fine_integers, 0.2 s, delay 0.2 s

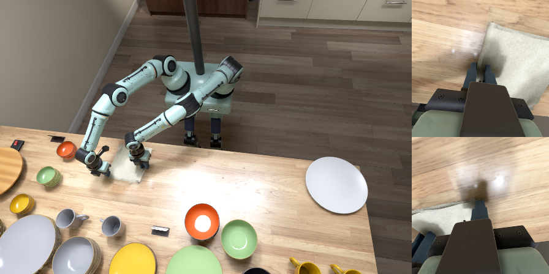R 513 -407 18, 0 0 -100, -5 -100 0, 0. L 445 -221 16, 14 0 -99, 0 -100 0, 20. Camera 842 243 1143, -47 -13 -87, -16 99 -6
51281,-40709,1773,31393,-763,17,0,44507,-22114,1584,31319,8,2215,1981

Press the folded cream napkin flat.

51273,-40889,1296,31389,-760,11,0,44516,-22112,1506,31330,6,2229,1986
